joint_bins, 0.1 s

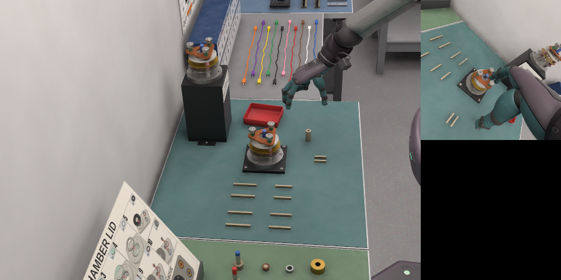R joints -4 10 -30 126 65 30 -91, 449 -75 212, 1 1 -100, 97 24 1, 90, tips 15 -6 124, 24 100 125, 7 99 125, -10 41 66, -21 39 60. Torso joints 752. Base. Camera 308 1378 1180, 23 -77 -60, -97 -23 -8

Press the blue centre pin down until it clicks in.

done
